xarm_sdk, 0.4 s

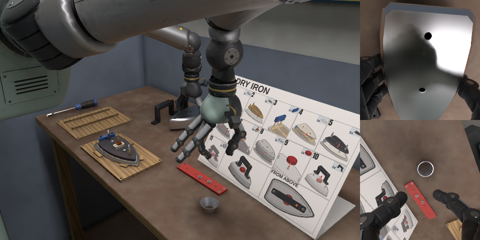R 381 -311 177, 0 0 -100, -90 43 0, 36, tips 0 -28 145, 23 102 130, 0 26 146, -23 102 129. L 684 116 37, 0 0 -100, -1 -100 0, 95, tips 0 60 145, 23 -54 147, 0 -53 147, -23 -49 147. Base. Camera -85 -721 550, 58 69 -43, 76 -65 -1
right.set_servo_cartesian([381.2, -311.2, 177.1, -180.0, 0.1, -115.2])
right.set_gripper_position(242)
right.move_thumb(0.0, -27.6, 144.8)
right.move_index(23.0, 101.9, 129.8)
right.move_middle(0.0, 26.1, 146.5)
right.move_ring(-23.0, 102.0, 129.4)
left.set_servo_cartesian([683.7, 115.9, 36.8, -179.9, -0.1, -0.6])
left.set_gripper_position(640)
left.move_thumb(0.0, 60.0, 145.0)
left.move_index(23.0, -54.5, 146.6)
left.move_middle(0.0, -52.6, 146.8)
left.move_ring(-23.0, -49.1, 146.9)
base.move(0.0, 0.0, 0.0)

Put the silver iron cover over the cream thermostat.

right.set_servo_cartesian([380.7, -311.0, 177.5, -179.9, 0.0, -115.2])
right.set_gripper_position(246)
right.move_thumb(0.0, -28.1, 145.2)
right.move_index(23.0, 102.5, 129.4)
right.move_middle(0.0, 26.2, 146.4)
right.move_ring(-23.0, 102.8, 128.6)
left.set_servo_cartesian([674.7, 115.8, 120.0, -179.9, -0.1, 0.0])
left.set_gripper_position(539)
left.move_thumb(0.0, 35.3, 145.5)
left.move_index(23.0, -38.3, 146.8)
left.move_middle(0.0, -37.4, 147.0)
left.move_ring(-23.0, -37.2, 146.8)
base.move(0.0, -0.1, 0.0)
